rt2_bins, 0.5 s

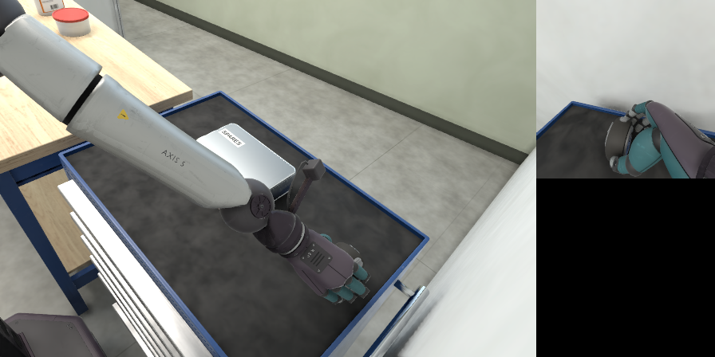R 540 629 40, 0 61 -79, 100 -1 0, 64, tips 15 8 124, 21 86 125, 4 88 125, -12 81 122, -28 82 109. Camera 649 261 573, -45 54 -71, 69 71 10

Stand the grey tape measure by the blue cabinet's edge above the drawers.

0 128 128 152 128 128 128 124 128 128 128 128 128 128 128 128 128 128 128 128 128 128 128
